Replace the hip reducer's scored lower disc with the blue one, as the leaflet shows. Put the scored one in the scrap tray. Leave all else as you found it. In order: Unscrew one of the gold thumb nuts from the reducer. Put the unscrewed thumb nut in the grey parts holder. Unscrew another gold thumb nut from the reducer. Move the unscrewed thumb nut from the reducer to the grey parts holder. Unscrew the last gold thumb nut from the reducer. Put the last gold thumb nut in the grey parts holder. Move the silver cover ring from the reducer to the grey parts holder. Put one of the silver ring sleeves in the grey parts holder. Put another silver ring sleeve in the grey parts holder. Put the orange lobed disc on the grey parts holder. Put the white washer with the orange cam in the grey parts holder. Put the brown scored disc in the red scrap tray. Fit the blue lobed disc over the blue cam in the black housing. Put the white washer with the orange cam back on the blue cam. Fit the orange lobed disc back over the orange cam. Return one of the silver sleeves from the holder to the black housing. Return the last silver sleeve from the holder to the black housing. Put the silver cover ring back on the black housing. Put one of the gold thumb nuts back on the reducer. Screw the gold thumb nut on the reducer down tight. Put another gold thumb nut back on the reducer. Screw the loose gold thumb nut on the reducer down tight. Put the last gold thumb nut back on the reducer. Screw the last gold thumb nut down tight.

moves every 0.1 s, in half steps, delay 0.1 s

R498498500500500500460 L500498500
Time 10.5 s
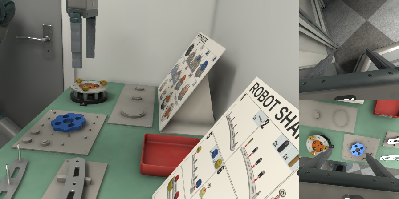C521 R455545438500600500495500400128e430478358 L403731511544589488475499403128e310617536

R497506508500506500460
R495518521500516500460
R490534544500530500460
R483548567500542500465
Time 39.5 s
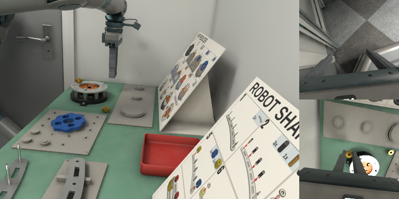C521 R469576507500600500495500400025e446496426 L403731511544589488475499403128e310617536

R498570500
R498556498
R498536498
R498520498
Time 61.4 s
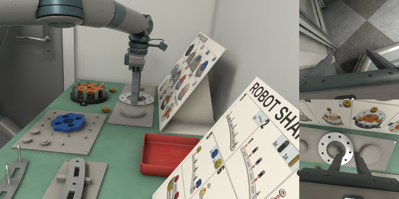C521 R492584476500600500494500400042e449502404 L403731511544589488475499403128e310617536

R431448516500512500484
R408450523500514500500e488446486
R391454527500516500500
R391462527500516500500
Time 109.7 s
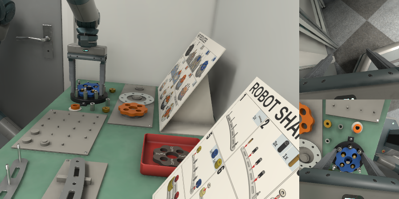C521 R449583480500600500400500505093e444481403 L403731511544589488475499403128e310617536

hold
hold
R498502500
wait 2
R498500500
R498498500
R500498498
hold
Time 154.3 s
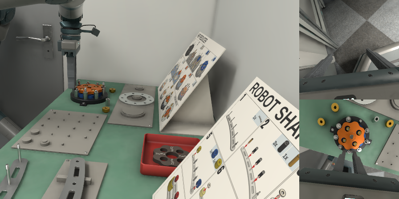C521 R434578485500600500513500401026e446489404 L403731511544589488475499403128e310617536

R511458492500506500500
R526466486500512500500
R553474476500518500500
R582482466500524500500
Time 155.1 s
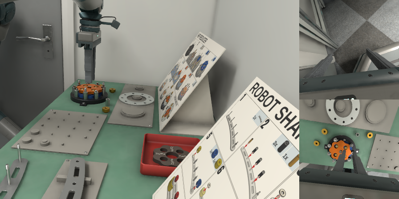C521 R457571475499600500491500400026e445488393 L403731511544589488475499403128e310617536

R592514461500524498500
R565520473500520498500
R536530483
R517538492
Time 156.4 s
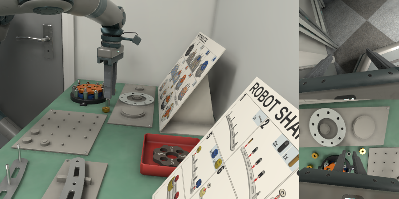C521 R471581470500600500478500402026e446495391 L403731511544589488475499403128e310617536

R498526498
R498538500
R498536500
R498528500
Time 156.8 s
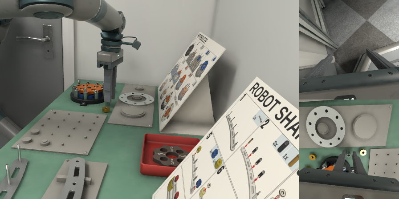C521 R471586470500600500478500402026e447498391 L403731511544589488475499403128e310617536

hold
hold
hold
hold
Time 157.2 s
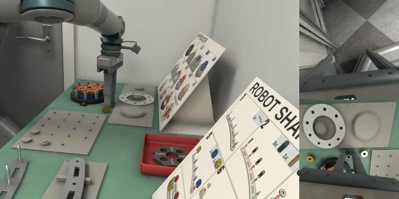C521 R471588470500600500478500402026e447500391 L403731511544589488475499403128e310617536

R498500498500500500474
hold
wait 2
R500496500
R500488500
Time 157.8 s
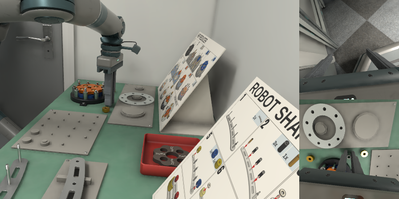C521 R471588470500600500478500402015e447500391 L403731511544589488475499403128e310617536

R498478500
R498462500
R498450498e494466499
R498440498
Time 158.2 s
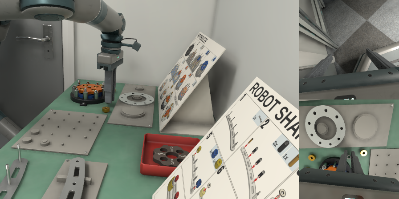C521 R471584470500600500478500402015e447497391 L403731511544589488475499403128e310617536

R496436503
R491438511
R487444526
R474460548
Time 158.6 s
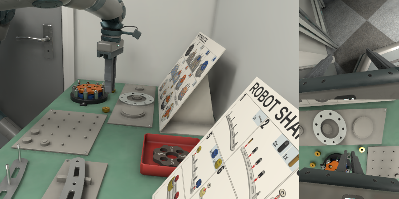C521 R470574471500600500478500402015e446491391 L403731511544589488475499403128e310617536

R467476567
R465492567
R473500554
R482502533
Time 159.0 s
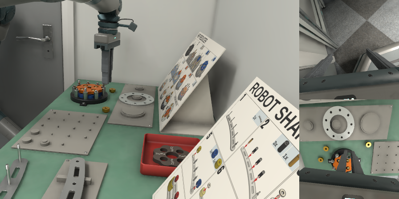C521 R465572481500600499478499402015e446489400 L403731511544589488475499403128e310617536

hold
hold
hold
R498504498
R498512498
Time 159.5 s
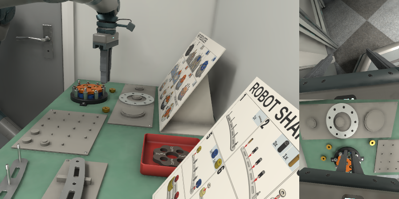C521 R464572483500600500478500402015e446489402 L403731511544589488475499403128e310617536

R498522498
R498526498
R498524498
R498518498
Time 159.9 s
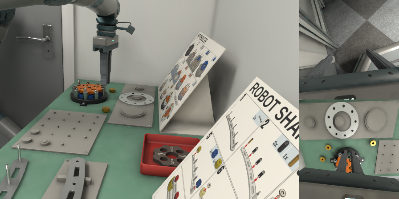C521 R464575483500600500478500402015e447492402 L403731511544589488475499403128e310617536

hold
hold
hold
hold
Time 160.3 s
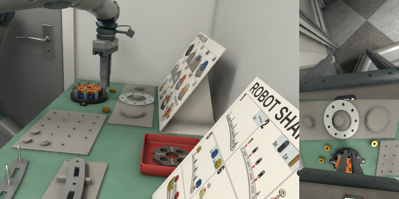C521 R464577483500600500478500402015e447493402 L403731511544589488475499403128e310617536

R498508500
R498520500500500498500
R498532500
R498534498e503514504
R498528498
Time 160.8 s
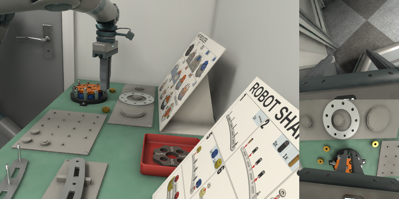C521 R464581483500600500478500402015e448495402 L403731511544589488475499403128e310617536

R498518498
hold
R498502500500500500511
hold
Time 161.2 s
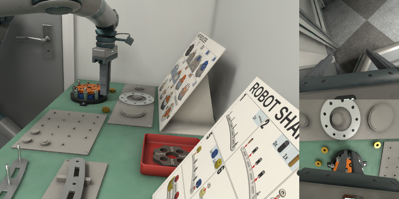C521 R464584483500600500478500402015e448496403 L403731511544589488475499403128e310617536

hold
hold
R498498498
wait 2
R498486498
R498474498
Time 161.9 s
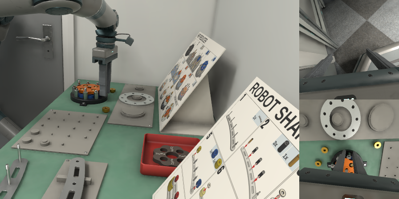C521 R464584483500600500478500402026e448496403 L403731511544589488475499403128e310617536

R498462498
R498456498
R498452498
R502454500
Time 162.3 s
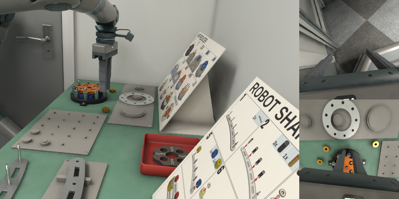C521 R464579483500600500478500402026e447492402 L403731511544589488475499403128e310617536

R510464497500498500500
R521476493500494500500
R542490486500492500500
R564502479500488500516
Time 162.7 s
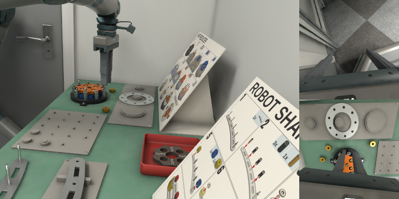C521 R466573483500600500480500402026e446491402 L403731511544589488475499403128e310617536

R589518472500486500500
R605530467500484500500
R605540467502486500500
R593546471500486498500e510546515
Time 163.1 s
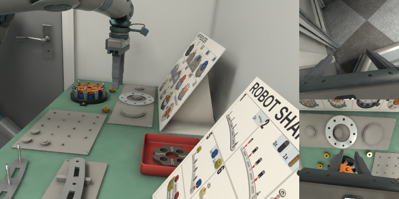C521 R481576479500600500487500401042e448497402 L403731511544589488475499403128e310617536

R572544478500488498500e506538511
R550540485500490498500e504530512
R529526492
R514512496500496498500
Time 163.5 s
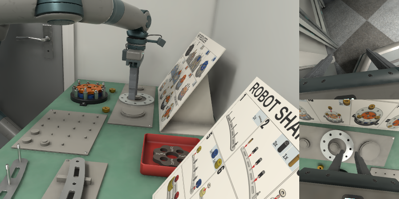C521 R492583475499600500494500400042e449503404 L403731511544589488475499403128e310617536

hold
hold
R498498498
hold
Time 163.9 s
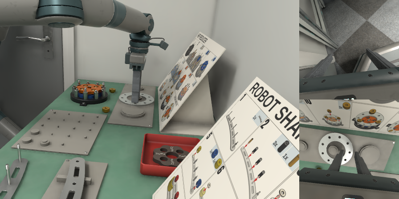C521 R494585475500600500495500400042e449503404 L403731511544589488475499403128e310617536

R498500498
R498504498
R498510498
R498518498
R498520498
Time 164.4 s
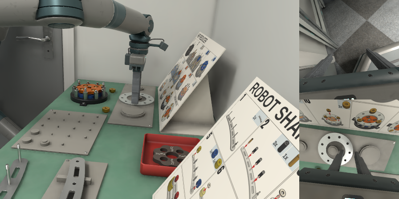C521 R494586475500600500495500400042e449504404 L403731511544589488475499403128e310617536

R498518500
R498510500
hold
R498500498
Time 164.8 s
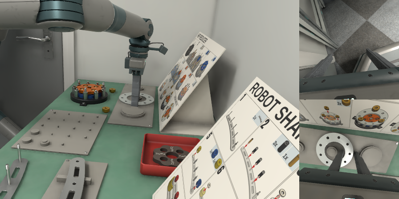C521 R494589475500600500495500400042e449505404 L403731511544589488475499403128e310617536

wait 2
R498498498500500500460
R498498500500500500460
R498498500500500500467
hold
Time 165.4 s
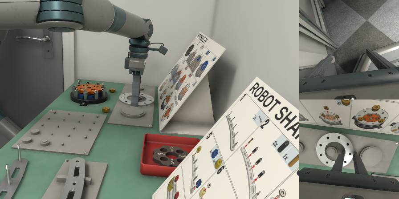C521 R494589475500600500495500400031e449505404 L403731511544589488475499403128e310617536

R498494498
R498484498
R498468498
R498450500
R492434499
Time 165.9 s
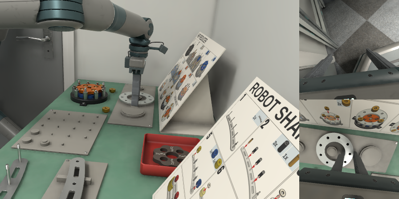C521 R494586475500600500495500400031e449503404 L403731511544589488475499403128e310617536

R480420499
R459420498
R437432497
R409454496
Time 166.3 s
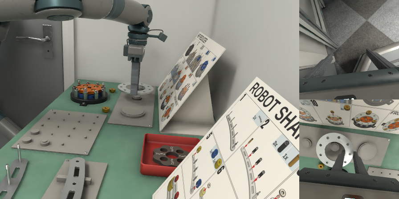C521 R490575475500600500495500400031e448496401 L403731511544589488475499403128e310617536

R384472494e487462453
R366488494e486462454
R356498494
R360506493
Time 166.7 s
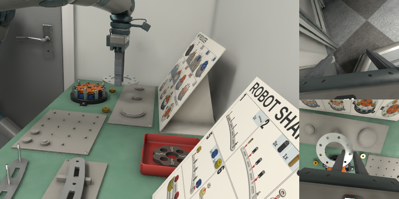C521 R472570474501600500495500400031e445489394 L403731511544589488475499403128e310617536

R374512495
R398514496
R425514498
R451510499
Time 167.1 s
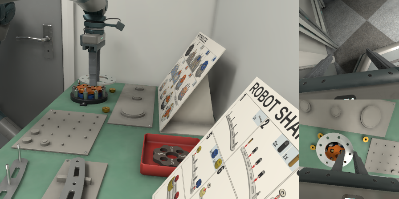C521 R453572473501600500495500400031e445487391 L403731511544589488475499403128e310617536

hold
hold
R494498499502500500500
hold
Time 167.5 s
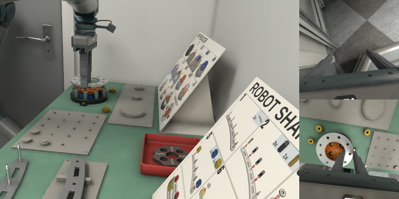C521 R449574473500600500495500400031e445488391 L403731511544589488475499403128e310617536

hold
hold
R498504500
R498512500
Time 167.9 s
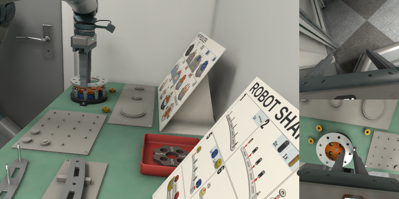C521 R448574473500600500495500400031e445488391 L403731511544589488475499403128e310617536

R498514500
R498512500
hold
hold
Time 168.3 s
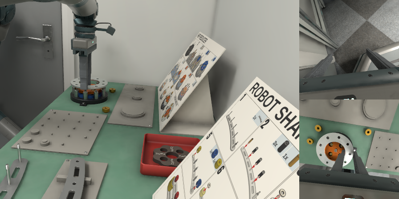C521 R448576473500600500495500400031e445489391 L403731511544589488475499403128e310617536

hold
hold
R498508498
R498516498
R498520500
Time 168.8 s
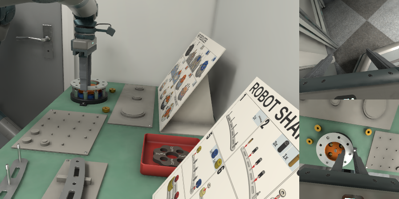C521 R448577473500600500495500400031e445490391 L403731511544589488475499403128e310617536

R498514500
Re501500504
R498502498500500500511
hold
